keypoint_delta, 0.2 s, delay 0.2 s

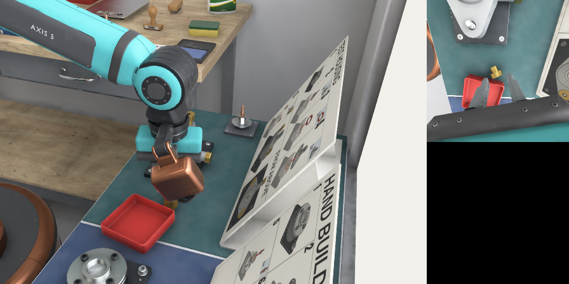R -66 510 581, 0 100 0, 100 0 -2, 37. Camera 569, 1 57 82, 100 -3 0

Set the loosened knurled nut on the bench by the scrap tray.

R500503500500500500500500498
